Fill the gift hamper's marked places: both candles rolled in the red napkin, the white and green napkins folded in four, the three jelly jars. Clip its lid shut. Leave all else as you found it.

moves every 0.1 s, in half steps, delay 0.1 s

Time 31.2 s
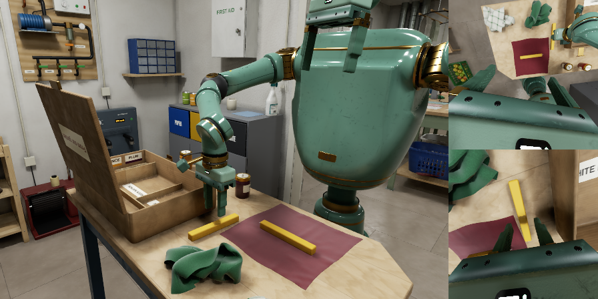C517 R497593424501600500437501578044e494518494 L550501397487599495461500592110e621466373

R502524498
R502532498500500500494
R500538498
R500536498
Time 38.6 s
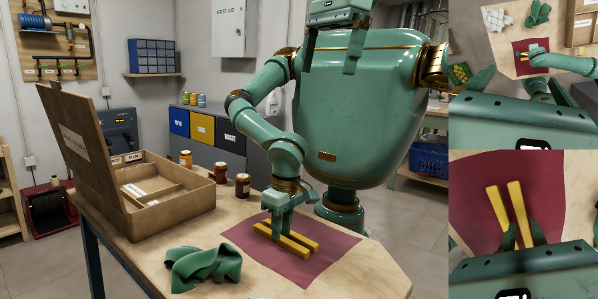C517 R538600408500600499426500433032e514529475 L550503396487599495463500593110e621467373

R500480502 L500556490499522496495
R497478503 L502566489499526496500
R492480502 L504574489499528496495
R486486503 L503578487501528496500
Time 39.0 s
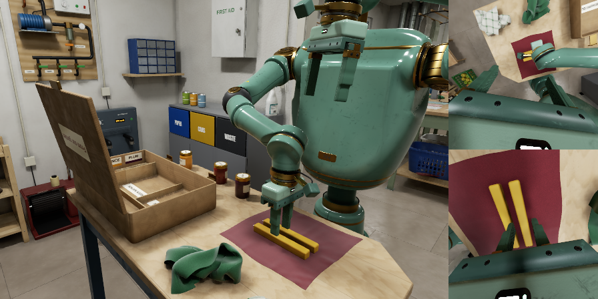C517 R537596408500600499427500432035e512527475 L550516394490599496479501598094e621475370

R482490504502500500504 L501578485501530496495
R480492504 L501576485499530496500e501572487
R482492504500500500500 L503576487499530496495
R482492504500500500497 L503576487499528496500
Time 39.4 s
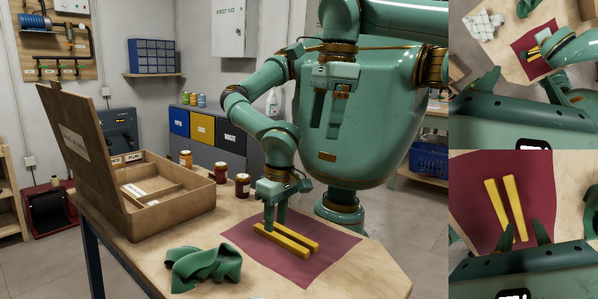C517 R534594409500600500427500432039e510526476 L550532391492600499501501600084e621489366

R480494504 L501576487499528496495
R477496505 L501578485499530496500
R477498505 L501578485499530496495
R474500504 L501576487499530496500
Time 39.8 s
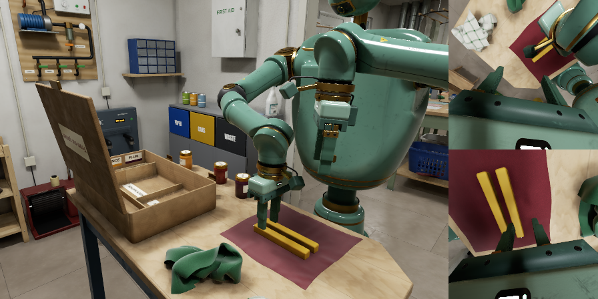C517 R529593410500600500427500432036e508525478 L551549388495600500523501597074e621502366

R472502504 L501576487499530496495
R472502504 L501576485499528496500
R472502504 L499574486499528496492
R472502504 L493574489500528498500e496558517
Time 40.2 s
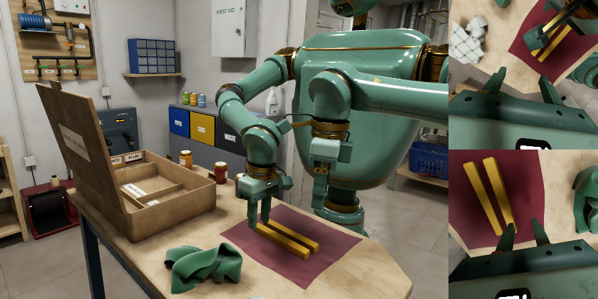C517 R524594410500600500427500432036e507525480 L551565385499600501543500590061e621514367

R473502506 L486574491498528498489
R473502506 L478576495498528498500
R473502506 L470574496498528500491
R475502506 L467568497500524502500
